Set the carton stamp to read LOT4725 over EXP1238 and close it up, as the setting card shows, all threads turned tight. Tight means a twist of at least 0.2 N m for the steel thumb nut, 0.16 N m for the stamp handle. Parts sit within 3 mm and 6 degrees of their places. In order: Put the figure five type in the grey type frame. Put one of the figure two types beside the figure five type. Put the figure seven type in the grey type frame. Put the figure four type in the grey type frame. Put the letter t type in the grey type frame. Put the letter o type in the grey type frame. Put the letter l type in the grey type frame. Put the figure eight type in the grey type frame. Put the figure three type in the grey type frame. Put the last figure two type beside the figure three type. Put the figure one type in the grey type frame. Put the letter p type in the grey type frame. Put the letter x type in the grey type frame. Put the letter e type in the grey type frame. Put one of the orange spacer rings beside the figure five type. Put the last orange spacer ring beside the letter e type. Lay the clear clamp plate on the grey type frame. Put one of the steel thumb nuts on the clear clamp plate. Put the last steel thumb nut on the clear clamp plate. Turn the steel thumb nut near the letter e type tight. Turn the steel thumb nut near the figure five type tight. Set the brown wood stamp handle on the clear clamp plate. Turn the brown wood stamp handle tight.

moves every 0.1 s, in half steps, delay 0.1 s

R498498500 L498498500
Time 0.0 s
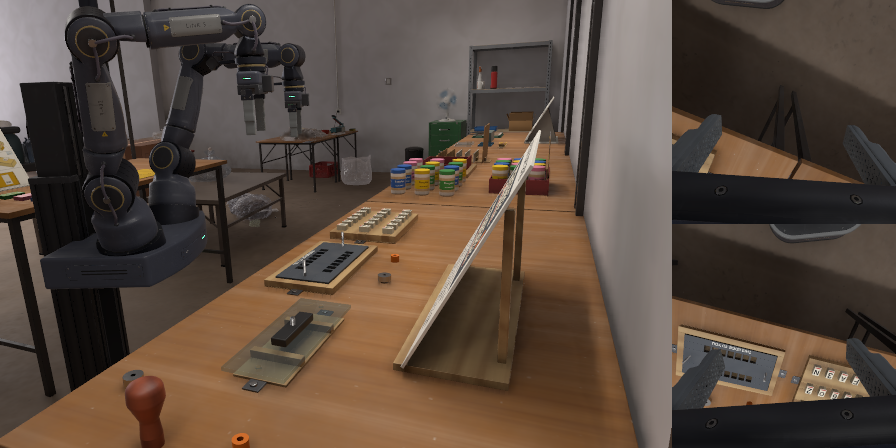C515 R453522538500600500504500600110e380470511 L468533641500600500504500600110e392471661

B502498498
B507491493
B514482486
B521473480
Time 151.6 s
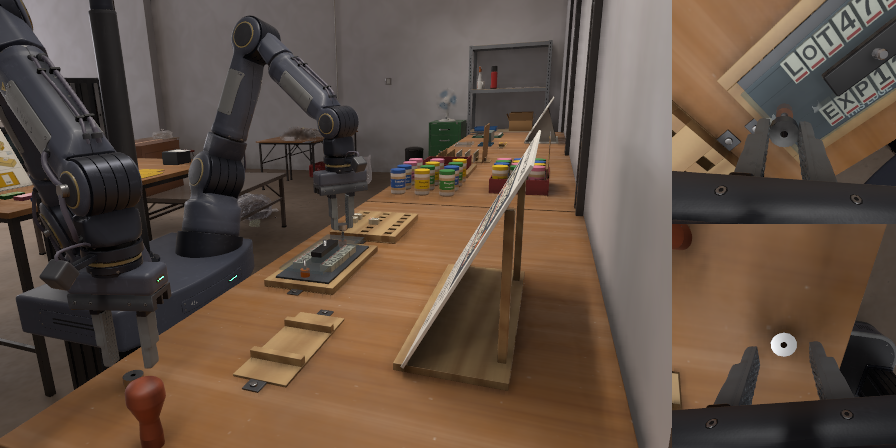C515 R430583393500600500401500515044e383472429 L500576521500600500407500463025e453470563

L498508500
hold
hold
R498514502
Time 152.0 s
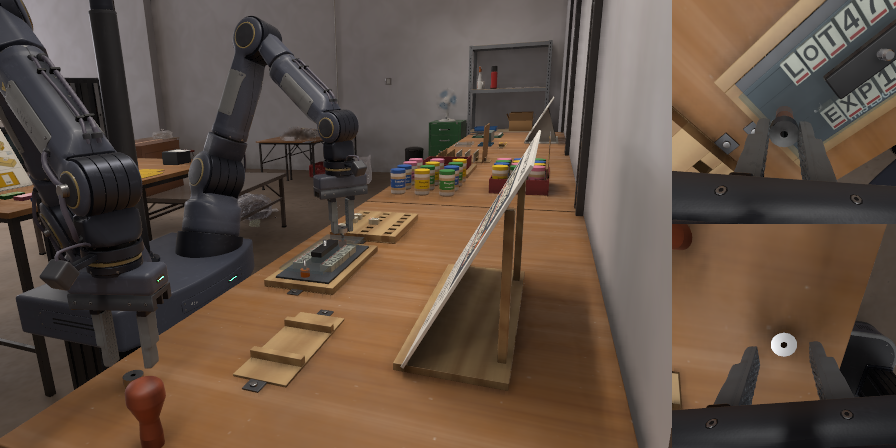C515 R430583393500600500401500515044e383472429 L500578521500600500407500463025e454471562

R498528502
R498530502
R498522502
R498510502
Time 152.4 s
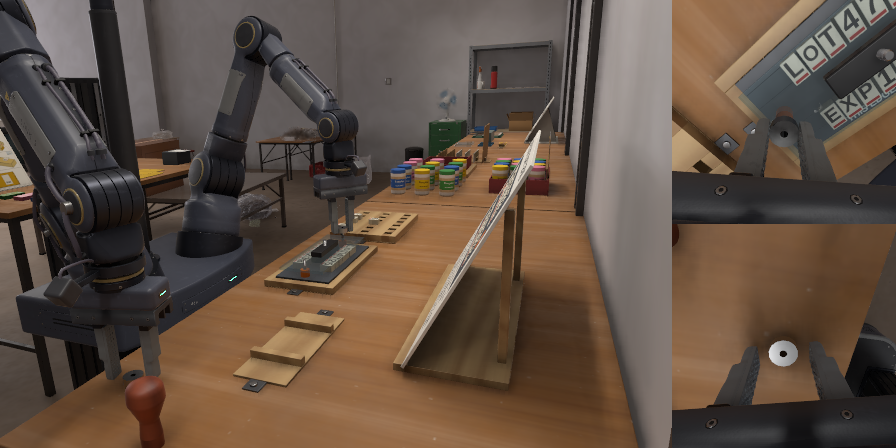C515 R430588393500600500401500515044e385474426 L500578520500600500407500463025e454471562

R498502500
hold
R498498502500498500469
hold
hold
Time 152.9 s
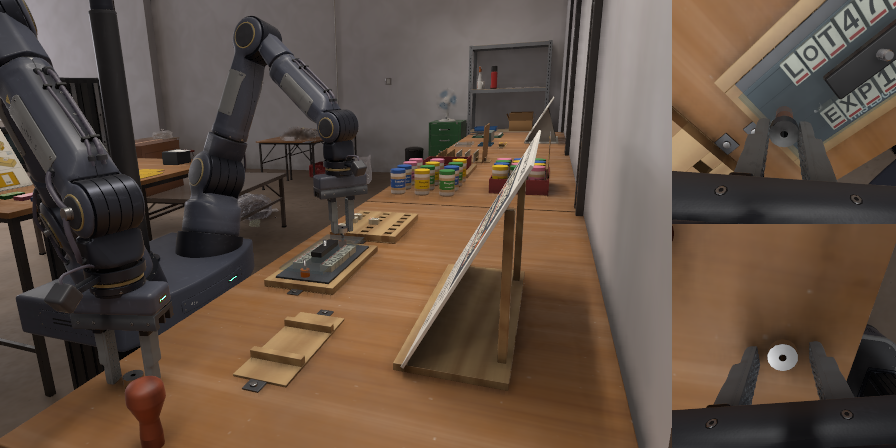C515 R429589393500600500401500514044e386474426 L500578520500600500407500463025e454471562

hold
hold
hold
hold
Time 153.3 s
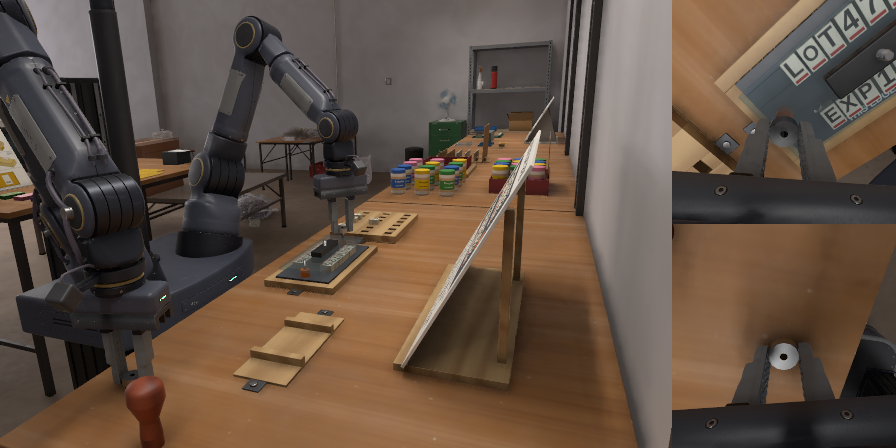C515 R429589394500600500401500514025e386474426 L500578520500600500407500463025e454471562

hold
R500474502498496500500
R505452508498488500500
R514450527500478500500
R526462546502470500500
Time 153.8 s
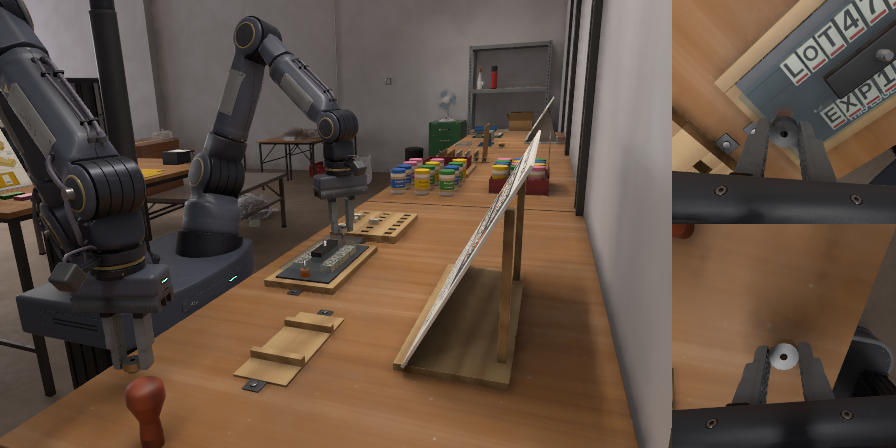C515 R430583395500600499400500508025e383473429 L500578520500600500407501463025e454471562

R535476559500466500500
R540488567500466500500
R542492571500466500500
R540492569502466500500
